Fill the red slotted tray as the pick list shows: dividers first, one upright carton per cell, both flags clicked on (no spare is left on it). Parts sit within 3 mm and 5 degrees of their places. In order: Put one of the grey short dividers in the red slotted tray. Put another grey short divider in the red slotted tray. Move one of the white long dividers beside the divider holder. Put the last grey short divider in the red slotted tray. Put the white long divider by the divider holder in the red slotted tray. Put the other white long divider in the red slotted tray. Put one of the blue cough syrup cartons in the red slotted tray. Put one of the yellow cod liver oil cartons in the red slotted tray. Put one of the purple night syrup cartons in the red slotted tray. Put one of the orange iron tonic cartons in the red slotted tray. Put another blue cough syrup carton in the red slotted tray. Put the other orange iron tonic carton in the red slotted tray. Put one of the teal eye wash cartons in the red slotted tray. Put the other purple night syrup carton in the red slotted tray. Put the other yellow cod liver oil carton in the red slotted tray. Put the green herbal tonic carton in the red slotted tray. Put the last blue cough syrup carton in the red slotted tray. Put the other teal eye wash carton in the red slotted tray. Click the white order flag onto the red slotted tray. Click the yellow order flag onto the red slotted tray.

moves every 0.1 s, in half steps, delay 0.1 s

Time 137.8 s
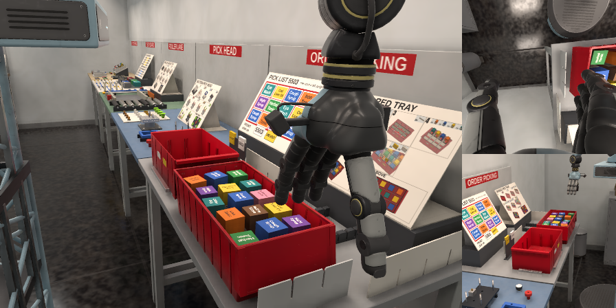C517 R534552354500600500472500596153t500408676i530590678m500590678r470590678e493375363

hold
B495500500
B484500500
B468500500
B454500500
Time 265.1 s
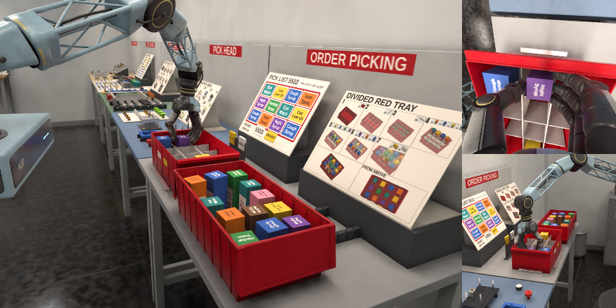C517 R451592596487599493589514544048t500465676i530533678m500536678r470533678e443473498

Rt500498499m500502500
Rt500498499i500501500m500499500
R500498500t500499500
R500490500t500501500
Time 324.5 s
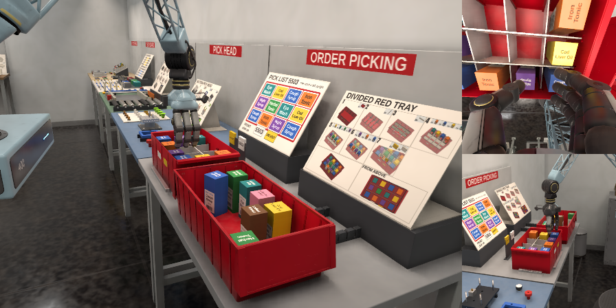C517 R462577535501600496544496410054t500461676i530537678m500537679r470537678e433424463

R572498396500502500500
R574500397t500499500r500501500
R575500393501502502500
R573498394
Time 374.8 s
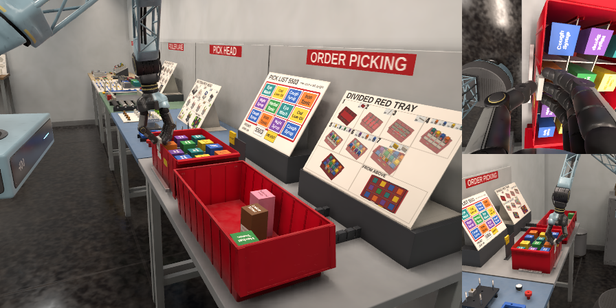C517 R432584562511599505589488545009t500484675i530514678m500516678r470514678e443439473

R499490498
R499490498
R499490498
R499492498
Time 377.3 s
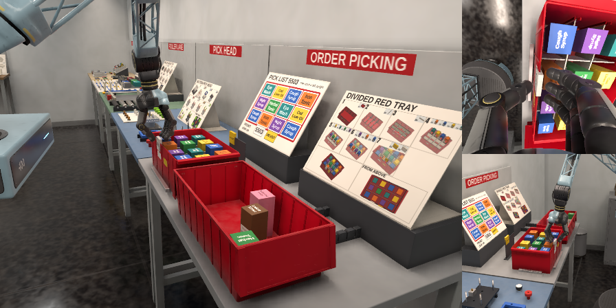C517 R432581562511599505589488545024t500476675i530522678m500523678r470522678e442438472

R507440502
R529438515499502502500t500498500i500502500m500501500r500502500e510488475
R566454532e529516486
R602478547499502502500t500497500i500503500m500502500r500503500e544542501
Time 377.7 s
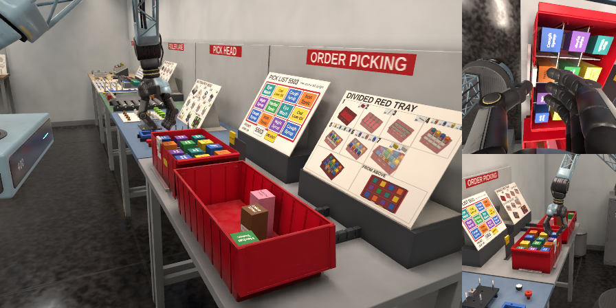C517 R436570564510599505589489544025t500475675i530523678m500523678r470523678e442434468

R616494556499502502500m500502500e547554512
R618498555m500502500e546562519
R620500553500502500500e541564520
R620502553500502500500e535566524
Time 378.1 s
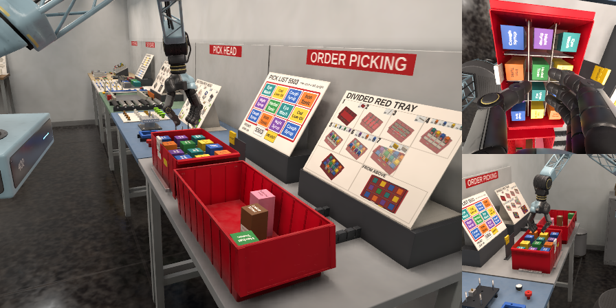C517 R461568576508600503590491543029t500473675i530525678m500525678r470525678e453447470

R617502552500502500500e531568529
R615502552500502500500e525572533
R613502553502502499500e519576539
R609506552502504499500e514584544
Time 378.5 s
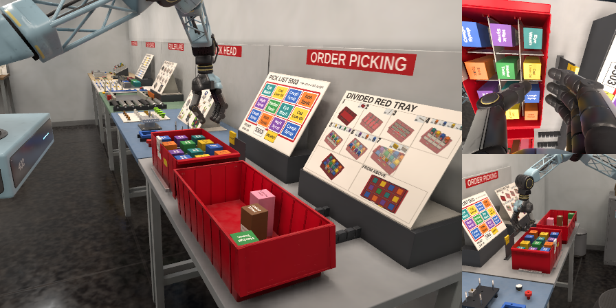C517 R485568586507600503591493542030t500473675i530525678m500525678r470525678e458462477

R604512549
R589524540
R557532528
R528532513501500498500
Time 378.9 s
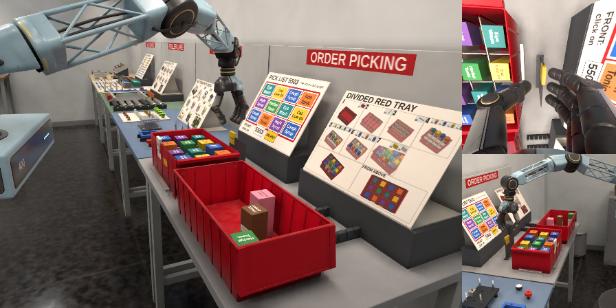C517 R502573594506600503591494540030t500473675i530525678m500525678r470525678e459479486

R507518504
R502506501
hold
hold
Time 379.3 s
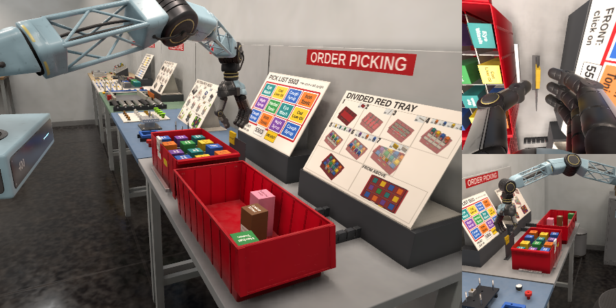C517 R504575595507600503591493540030t500473675i530525678m500525678r470525678e459481487

R502516499500500500500
R502530499500498500500
R502538501
R501532502500498500500
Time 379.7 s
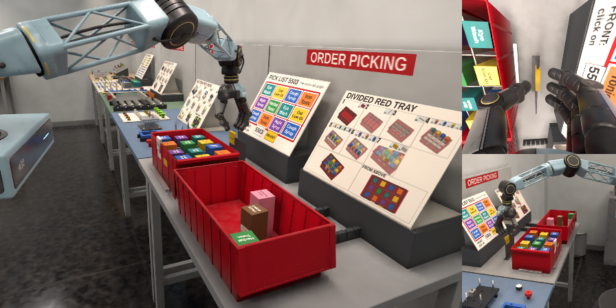C517 R504579595507600503591493541030t500473675i530525678m500525678r470525678e459483488

R499528498
R499524498
R499516498
hold
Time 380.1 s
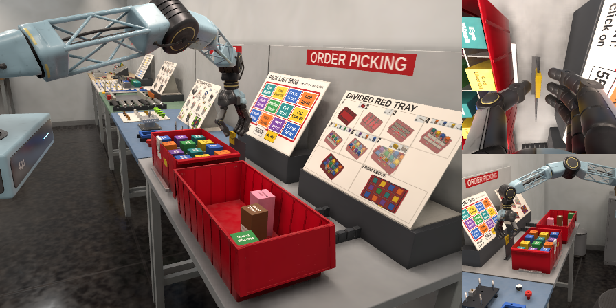C517 R504584595507600503591493542030t500473675i530525678m500525678r470525678e460486488

hold
Rt500501500i500499500m500498499r500499500
Rt500504500i500495500m500494499r500496500
Rt500508500i500492500m500491500r500492500
Rt500510500i500490500m500490500r500490500
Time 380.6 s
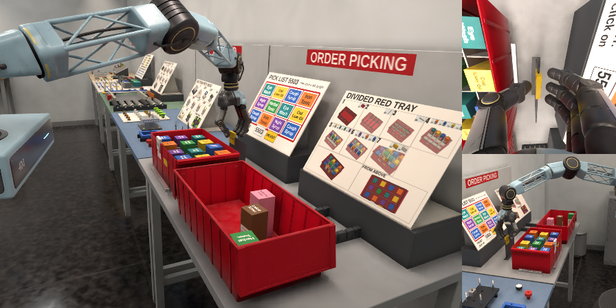C517 R504585595507600503591493542025t500475675i530523678m500522678r470523678e460486488

Rt500503500i500499500m500499500r500499500
Rt500510496i500495498m500496498r500495498
Rt500501500i500498500m500498500r500499500
Rt500503501i500496501m500497501r500497501
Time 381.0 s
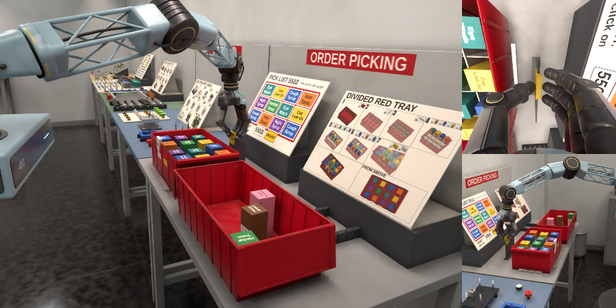C517 R504585595507600503591493542010t500483674i530517677m500516677r470517677e460486488

Rt500496502i500498501r500498501
Rt500504498i500499499m500499499r500499499
R500498500t500512494i500495497m500495497r500495497
R500488500t500518492i500491496m500490496r500491496
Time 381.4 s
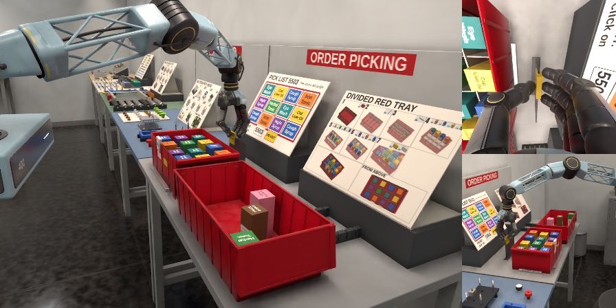C517 R504585595507600503591493542008t500483675i530514677m500515678r470515677e460486488

R500476500t500515495i500492498r500493498
R500464500t500514495i500492498m500490497r500493499e501488496
R500458500
R500454500t500512495r500494498
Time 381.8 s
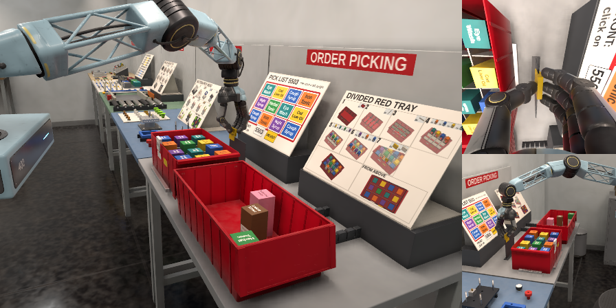C517 R504579595507600503591493542005t500486674i530512677m500514678r470513677e459484488

R499456498t500510496i500495498m500492497r500495498
R499472498t500507497i500496498m500494498r500496498
Rt500506498i500497499r500497499
Rt500505498m500495498r500498499
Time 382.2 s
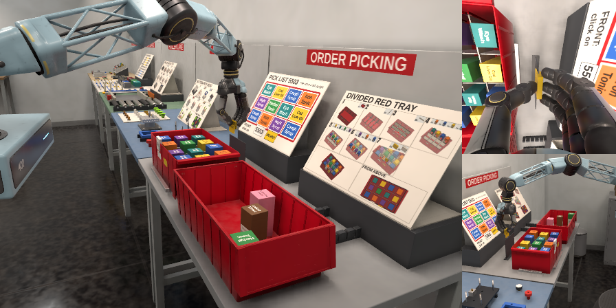C517 R504573595507600503591493542006t500485675i530513677m500514678r470513677e459481487

R500500500t500505498i500498499
Rt500504498m500496498
R495490495t500504499m500496499
R484476486r500499500
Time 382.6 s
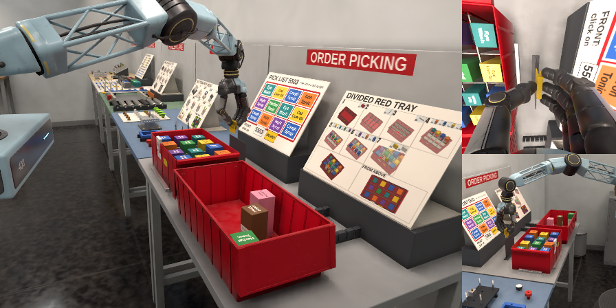C517 R504573595507600503591493542006t500485675i530513677m500514678r470513677e459481487

R465466470r500498499
R443472451e510420444
R427484437502498499500e511410431
R416492425i500498500e504406429
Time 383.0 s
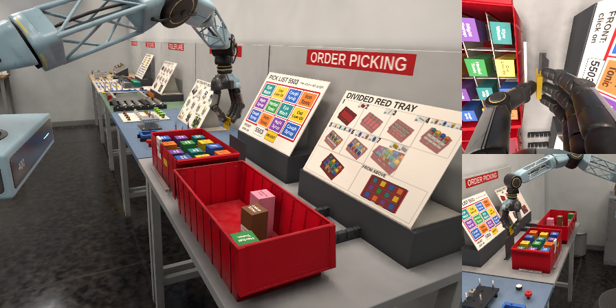C517 R496568588507600503591492542007t500485675i530513677m500514678r470513677e460470481

R406494419500498500500t500504499r500499500e492406432
R401496417500498500500e484412438
R399500415t500503499i500498499m500497499e478418442
R401500415500500500500i500499500m500498500e473422447
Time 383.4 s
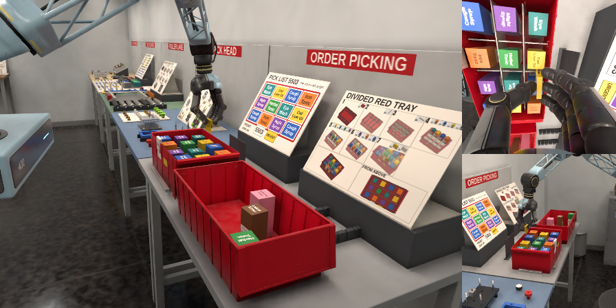C517 R477567572509599505590490543007t500485676i530513678m500514678r470513677e458451467

R401498415t500502499e468426451
R398500413500498500500t500501500i500500499r500499500e461430454
R400502411i500500499m500499499e458434457
R405506414t500501500r500501500e457440464
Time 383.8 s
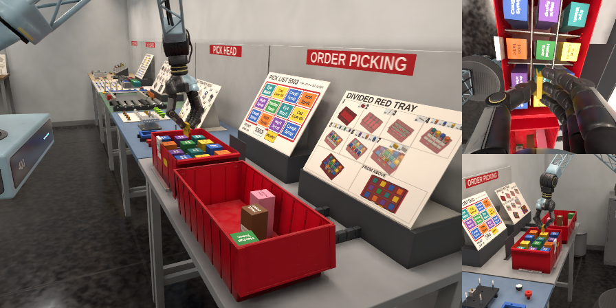C517 R457567555510599506589488543007t500484676i530513678m500515679r470513678e451435457

R416512425500498500500t500500499e462454475
R443526449e478478494
R468530473t500501499m500498499r500499499
R487522491t500504499i500499500m500497499r500499500
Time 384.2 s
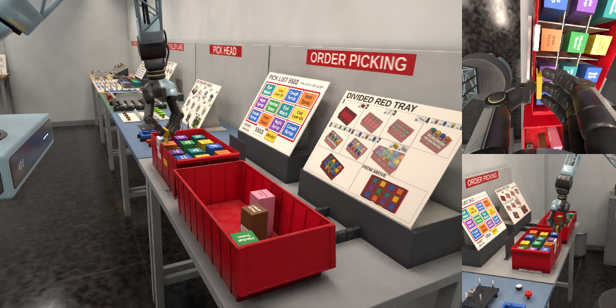C517 R443571542511599506589487544008t500483676i530513677m500515678r470514678e443425452

R496508499t500507498i500497500m500496499r500497500
Rt500509497i500496499m500495498r500497499
Rt500507498r500496499
Rt500505498i500497499m500496499r500497499
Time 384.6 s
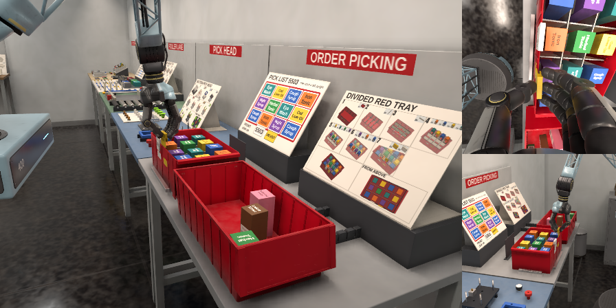C517 R442573541510599506589488544006t500485675i530513677m500514678r470513677e443425453

R500504500499504502500t500503499m500497500r500498500
R500508500497508503500i500499500m500498500r500499500
R500516500497508503500t500502499
R500522500t500501499r500499499
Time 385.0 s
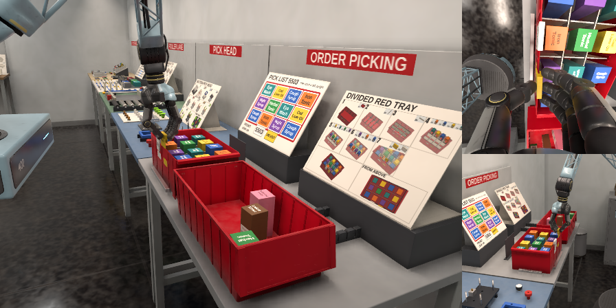C517 R442574541509600504591490541007t500485676i530513678m500515679r470513678e444427454

R499522498t500501500i500499500
R504516501t500501500m500499500r500500499
R504512501m500498499
R502510501
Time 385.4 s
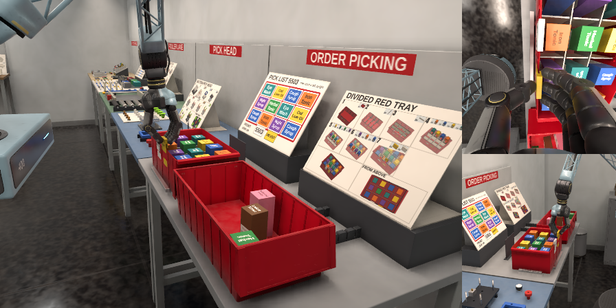C517 R442578542509600504591490540008t500484676i530513678m500515679r470513677e445428456

R500512500t500507497i500496498m500495498r500497499
R498514501t500516493i500492497m500491497r500493498
R499518498t500523489i500488495m500487495r500488496
R499520498t500522489
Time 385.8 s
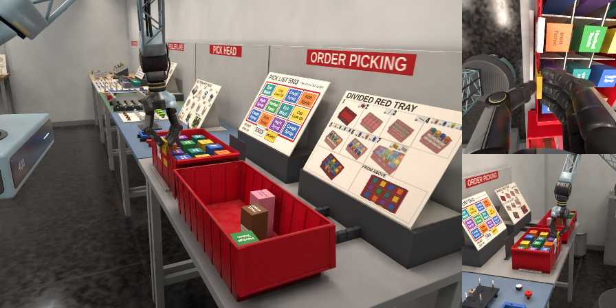C517 R442581542509600504591491540005t500486675i530512677m500514678r470512677e446430458

R499520498t500522489i500488495m500486494r500489496
R498518501e506510509
R500514500e506510507
R499518498e506510507
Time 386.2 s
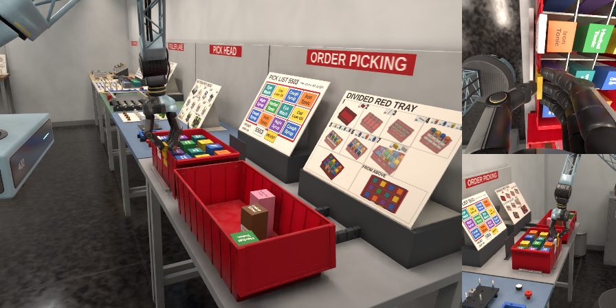C517 R442584542509600504591490540004t500486675i530511677m500514678r470512677e447432459

Re504510507
R499516498
R499514498
R499508498t500520490i500490496m500487495
R499506498t500510496i500495498m500494498r500495498
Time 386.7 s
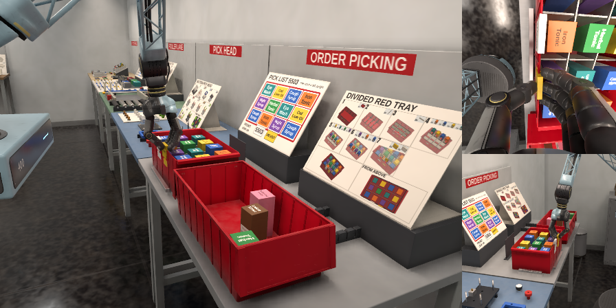C517 R442584542509599504591490540004t500487675i530512677m500514678r470512677e446432459

R499502498t500499500i500499500m500499500r500499500
Ri500501500m500501500r500501500
R499502498
Rt500500499r500501500
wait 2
Rt500499501i500501501r500501501
Rt500500501i500499500m500498499r500499500
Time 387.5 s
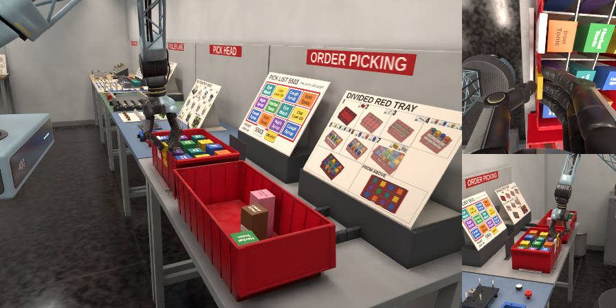C517 R442584541509600504591490540009t500484675i530514678m500516678r470514678e447432459

hold
R500496500t500501500r500499500
R498492501
R498490501
R499490498t500502500
R499490498
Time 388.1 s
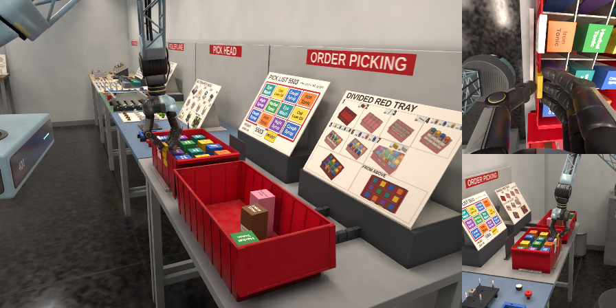C517 R442583542509600504591490540009t500484675i530514678m500516678r470515678e446431459

R499490498
hold
R500496500m500497499
Rt500501499
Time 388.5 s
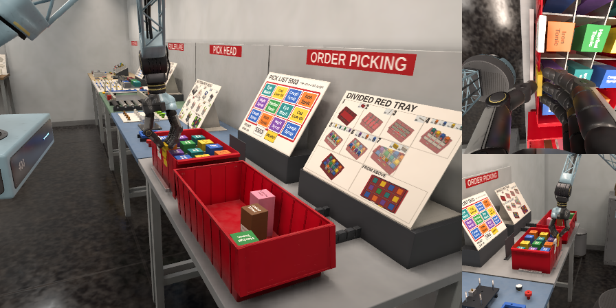C517 R442582541509600504591490540009t500484675i530515678m500516678r470515678e446431458

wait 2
Ri500499500m500499500
Rt500500501i500501500m500501500r500501500
Rt500499500
Ri500501500m500501500
Rt500498500i500501500m500501500r500502500
Rt500498500i500502500m500502500r500502500
Rt500494500i500506500m500505500r500506500
Rt500493500i500507500m500506500r500506500
Rm500504500
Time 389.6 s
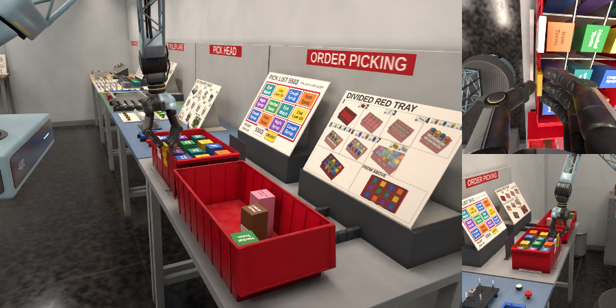C517 R442581541509600504591490541014t500482676i530517678m500519678r470518678e446430458

Rt500496500
Ri500501500
hold
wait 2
R500494500
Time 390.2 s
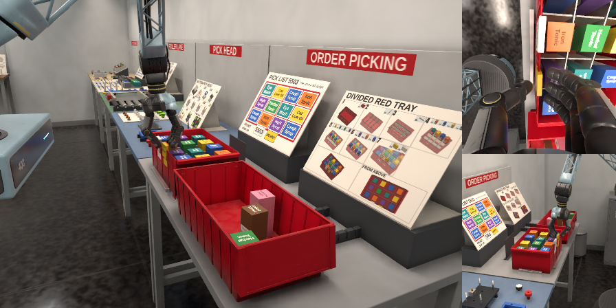C517 R442581541509600504591490540024t500476676i530523678m500523678r470522678e446430458

R499482498
R499464498
R499448498t500499500e490476472
R483436492t500496500i500504500m500504500r500504500e481466466
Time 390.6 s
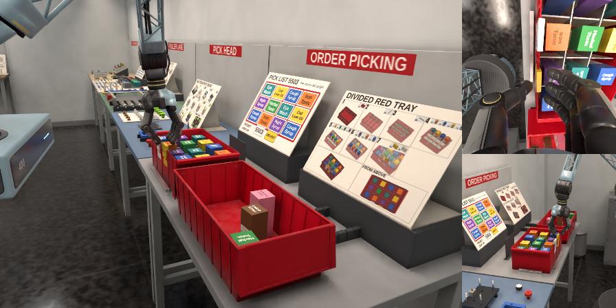C517 R442577541509600504591490540024t500476676i530523678m500523678r470522678e445428456

R460428484i500503500m500503500r500503500e465454462
R430434471i500503500m500503500r500503500e451446463
R409448460i500501500m500501500r500501500e442446470
R403468453t500497500i500503500m500503500r500503500e442452476
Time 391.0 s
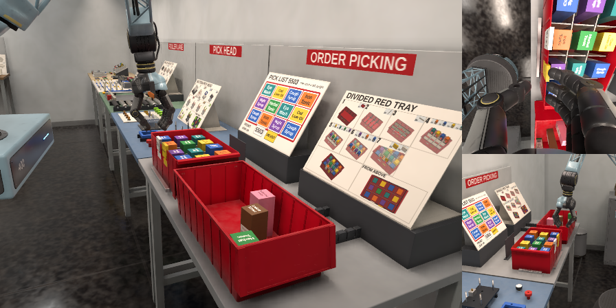C517 R430562536509599504591490540031t500472676i530526678m500526678r470526678e435417447

R403480453t500494500i500506500m500506500r500507500e443460482
R419490459t500491500i500509500m500509500r500510500e456472489
R438496471t500489500i500511500m500511500r500511500e469482494
R464502483t500488500i500512500m500512500r500512500e485492498
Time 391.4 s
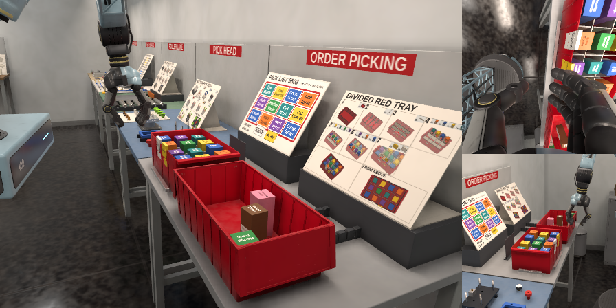C517 R415560529510599504591489541043t500466676i530532678m500532678r470533678e426411445

R486502493t500488500i500512500m500512500r500511500e496498501
Rm500508500e502500501
hold
R500500500500500500500
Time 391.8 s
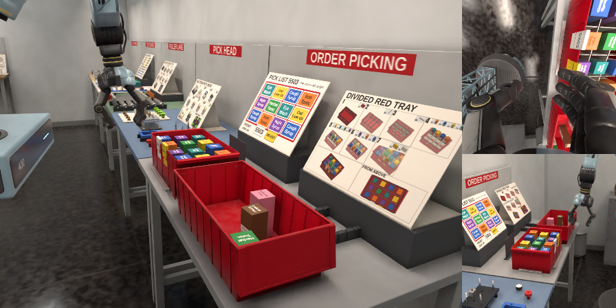C517 R412560527509600504591490540067t500454676i530545678m500545678r470544678e424409444

hold
hold
R509482510498486501500t500501500i500498500m500498500r500498500
R519466524498470501500t500504500
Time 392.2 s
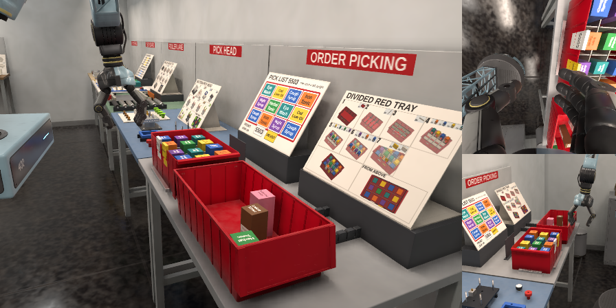C517 R412559528509600504590490543069t500453676i530545678m500545678r470545678e425410444

R540468547497452503500t500501500e561530494
R555484568495440503500t500504500i500496500m500496500r500496500e588556512
R570498585495434503500t500505500i500495500m500495500r500495500e600574525
R571500587497432503500t500507500i500493500m500493500r500494500e591580532
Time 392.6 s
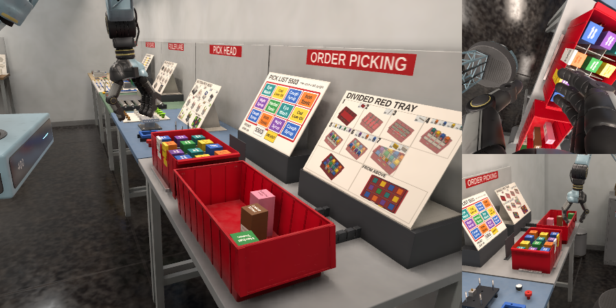C517 R420554538506600504571493570064t500455676i530543678m500542678r470542679e434415444

R566500586499432502500t500505500r500494500e585582533
R568502585499434502500t500506500i500494500m500494500r500493500
R571504587501434502500t500505500i500494500m500494500
R569504587501432502500t500506500i500493500m500493500r500494500
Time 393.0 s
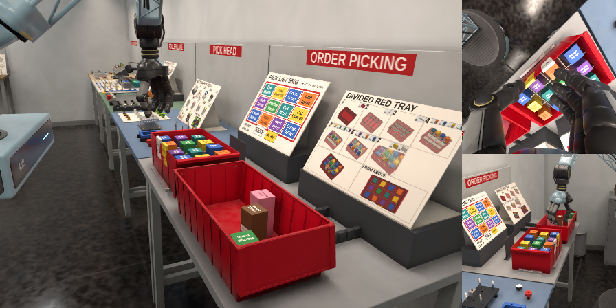C517 R434555555502600503532496595051t500462676i530536678m500535678r470535679e452431451

R568504585501432502500t500508500i500494500m500494500r500494500e553592544
R568508585502434501500t500506500i500493500m500494500r500493500e547594545
R569512587503434503500t500508500i500494500m500494500r500494500
R564514586505432503500i500493500m500493500r500494500
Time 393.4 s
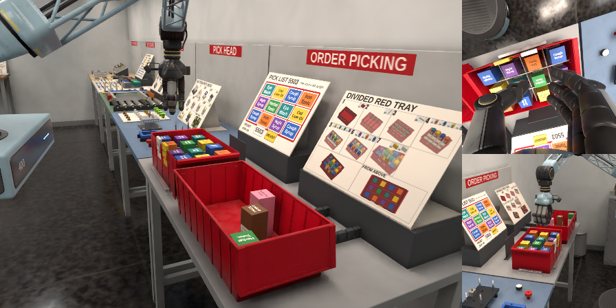C517 R448556573497600503485496599036t500469676i530528678m500528678r470528679e463450459

R562522587504432501500t500508500i500494500m500494500r500494500
R562532585506434500500i500493500m500494500r500493500
R558544580506434500500t500508500i500494500m500494500r500494500e502600564
R554556572506432500500t500505500i500494500m500494500r500494500
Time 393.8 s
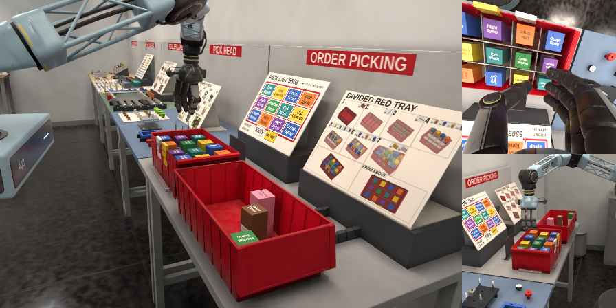C517 R460561590493600504442493581021t500476676i530521679m500521678r470521679e466469472

R545574560508434500500t500505500i500494500m500494500r500494500
R533582547508436500500t500505500i500494500m500494500r500494500
R517574526508448500500t500503499i500498499m500499499r500498499
R507554511506464500500t500506497i500496498m500496498r500496498
